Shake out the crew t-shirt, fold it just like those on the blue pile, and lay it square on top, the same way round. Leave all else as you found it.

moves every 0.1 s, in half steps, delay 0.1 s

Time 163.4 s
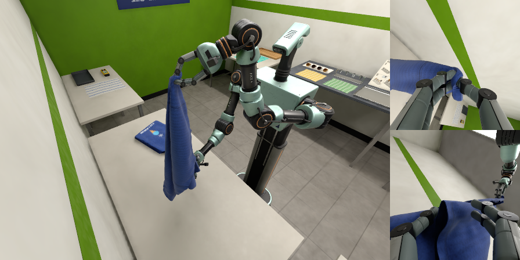C542 R500684386508427432505432573055t500463646i512535647m488536647e548695477 L486565383414550487448416518000t500507646i512494648m488494648e564610395

Rt500505500i500495500m500495500
Rt500505500i500495500m500495500
Rt500505500i500495500m500495500
Rt500505500i500495500m500495500
Rt500505500i500495500m500495500
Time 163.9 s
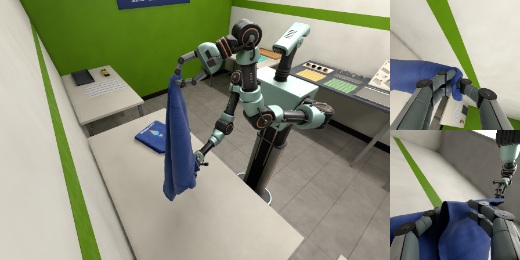C542 R500684386508427432505432573044t500469646i512530647m488530647e548695477 L486565383414550487448416518000t500507646i512494648m488494648e564610395

Rt500505500i500495500m500495500
Rt500505500i500495500m500495500
Rt500505500i500495500m500495500
Rt500505500i500495500m500495500
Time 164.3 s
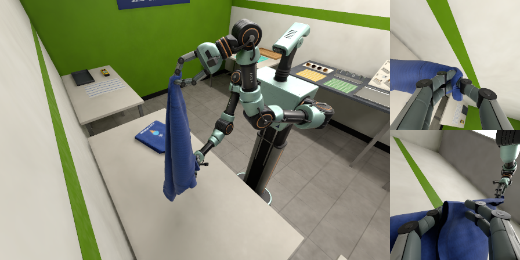C542 R500684386508427432505432573034t500474646i512525647m488525647e548695477 L486565383414550487448416518000t500507646i512494648m488494648e564610395

Rt500505500i500495500m500495500
Rt500505500i500495500m500495500
Rt500505500i500495500m500495500
Rt500505500i500495500m500495500
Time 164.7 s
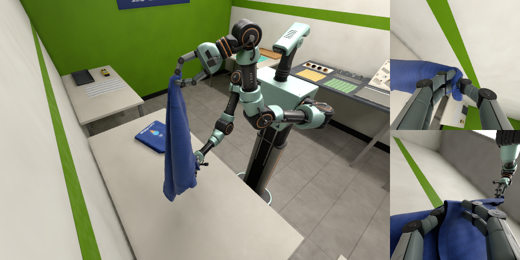C542 R500684386508427432505432573022t500480646i512519647m488520647e548695477 L486565383414550487448416518000t500507646i512494648m488494648e564610395

Rt500505500i500495500m500495500
Rt500505500i500495500m500495500
Rt500505500i500495500m500495500
Rt500505500i500495500m500495500
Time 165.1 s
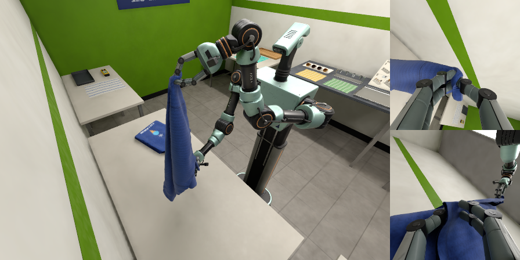C542 R500684386508427432505432573011t500486646i512514647m488514647e548695477 L486565383414550487448416518000t500507646i512494648m488494648e564610395

Rt500505500i500495500m500495500
Rt500505500i500495500m500495500
Rt500505500i500494500m500495500
Rt500505500i500494500m500494500
